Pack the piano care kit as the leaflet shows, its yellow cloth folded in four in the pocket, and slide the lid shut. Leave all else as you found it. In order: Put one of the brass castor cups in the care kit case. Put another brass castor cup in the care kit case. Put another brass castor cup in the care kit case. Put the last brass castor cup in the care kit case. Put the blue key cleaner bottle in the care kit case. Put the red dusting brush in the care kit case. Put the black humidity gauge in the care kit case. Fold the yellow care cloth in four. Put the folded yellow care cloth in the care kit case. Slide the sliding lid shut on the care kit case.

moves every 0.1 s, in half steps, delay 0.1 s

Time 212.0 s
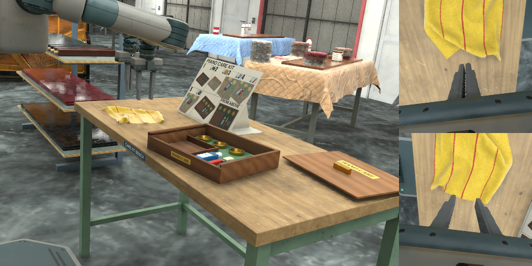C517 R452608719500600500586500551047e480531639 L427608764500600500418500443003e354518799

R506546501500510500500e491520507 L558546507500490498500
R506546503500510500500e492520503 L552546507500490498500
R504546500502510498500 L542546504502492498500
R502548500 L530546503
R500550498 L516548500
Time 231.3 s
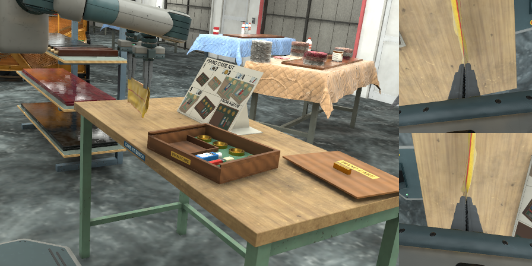C517 R453596720500600500591500542002e481524640 L429596766499600500411500454002e353514800

hold
hold
hold
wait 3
R500498498 L500498498
R510498503 L510498501
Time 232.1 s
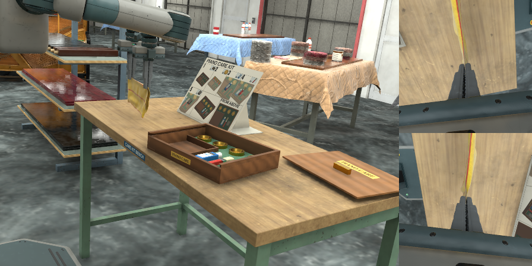C517 R453596720500600500591500542002e481524639 L429596766499600500411500454002e353514800

R519496508 L521498508
R531498513 L533498513
R539500518 L540500518
R544504520 L544502518
R544504518 L544502520
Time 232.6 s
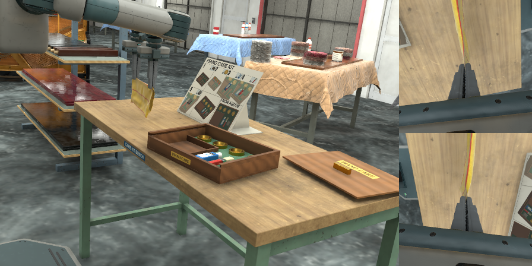C517 R458596722500600500591500542002e481524640 L434596768499600500411499454002e357514798

R539504516 L539504518
R531506513 L531504515
R519506510 L521506508
R511508507 L512508503
R504508502 L502508498
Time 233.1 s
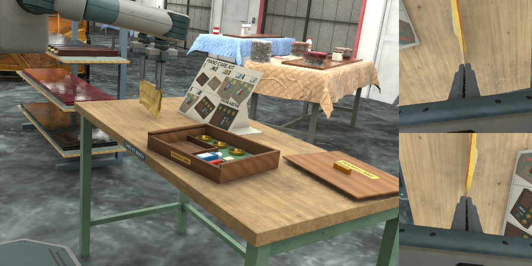C517 R466598726500600500591500542002e480524642 L442598772499600500411499454002e362515796

R498510498502500498500 L494510495500500498500
R489510493502500496500 L489510491500500496500e492502503
R483512488502500496500 L483512488502500496500
R475514484503500494500 L477512486505500494500
R472518481505500492500 L473516485505500492500
